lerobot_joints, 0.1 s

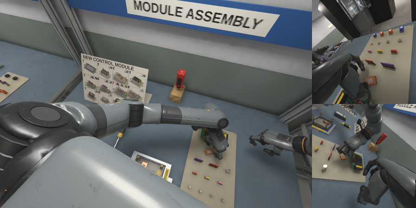R joints 43 77 -70 99 116 -38 -62, 506 -283 993, 0 1 -100, 33 95 1, 17, tips 17 23 107, 26 69 109, 6 44 75, -13 40 67. L joints 41 12 -63 73 77 -64 -67, 428 -114 913, -2 -1 -100, 48 88 -1, 20, tips 18 -21 107, 26 -72 109, 6 -44 75, -13 -40 67. Torso joints 876. Base. Head 29 56. Camera 113 34 1619, 49 27 -83, 48 -88 0
{"right_j1.pos": 43.2, "right_j2.pos": 76.6, "right_j3.pos": -69.9, "right_j4.pos": 99.0, "right_j5.pos": 115.9, "right_j6.pos": -37.6, "right_j7.pos": -62.1, "right_grip.pos": 17, "right_thumb_x.pos": 17.1, "right_thumb_y.pos": 23.3, "right_thumb_z.pos": 107.4, "right_index_x.pos": 26.0, "right_index_y.pos": 69.3, "right_index_z.pos": 108.9, "right_middle_x.pos": 5.6, "right_middle_y.pos": 43.8, "right_middle_z.pos": 74.5, "right_ring_x.pos": -13.1, "right_ring_y.pos": 40.0, "right_ring_z.pos": 66.6, "left_j1.pos": 40.9, "left_j2.pos": 11.6, "left_j3.pos": -63.3, "left_j4.pos": 73.0, "left_j5.pos": 76.8, "left_j6.pos": -63.9, "left_j7.pos": -66.9, "left_grip.pos": 21, "left_thumb_x.pos": 17.5, "left_thumb_y.pos": -21.3, "left_thumb_z.pos": 107.3, "left_index_x.pos": 26.2, "left_index_y.pos": -71.7, "left_index_z.pos": 109.1, "left_middle_x.pos": 5.6, "left_middle_y.pos": -43.5, "left_middle_z.pos": 74.6, "left_ring_x.pos": -13.1, "left_ring_y.pos": -40.1, "left_ring_z.pos": 66.6, "t1.pos": 876.3, "forward.pos": 0.0, "left.pos": 0.0, "turn_left.pos": 0.0, "pan.pos": 28.9, "tilt.pos": 55.7}

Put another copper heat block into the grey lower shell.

{"right_j1.pos": 43.2, "right_j2.pos": 76.5, "right_j3.pos": -69.8, "right_j4.pos": 98.7, "right_j5.pos": 115.9, "right_j6.pos": -37.9, "right_j7.pos": -62.2, "right_grip.pos": 17, "right_thumb_x.pos": 17.1, "right_thumb_y.pos": 23.7, "right_thumb_z.pos": 106.9, "right_index_x.pos": 25.9, "right_index_y.pos": 69.4, "right_index_z.pos": 108.9, "right_middle_x.pos": 5.6, "right_middle_y.pos": 43.8, "right_middle_z.pos": 74.1, "right_ring_x.pos": -13.1, "right_ring_y.pos": 40.0, "right_ring_z.pos": 66.7, "left_j1.pos": 40.4, "left_j2.pos": 9.5, "left_j3.pos": -63.9, "left_j4.pos": 68.1, "left_j5.pos": 76.9, "left_j6.pos": -62.1, "left_j7.pos": -70.2, "left_grip.pos": 21, "left_thumb_x.pos": 17.6, "left_thumb_y.pos": -21.1, "left_thumb_z.pos": 107.3, "left_index_x.pos": 26.0, "left_index_y.pos": -71.9, "left_index_z.pos": 109.2, "left_middle_x.pos": 5.6, "left_middle_y.pos": -43.5, "left_middle_z.pos": 74.7, "left_ring_x.pos": -13.1, "left_ring_y.pos": -40.5, "left_ring_z.pos": 66.1, "t1.pos": 876.3, "forward.pos": -0.1, "left.pos": 0.0, "turn_left.pos": 0.0, "pan.pos": 28.8, "tilt.pos": 55.7}
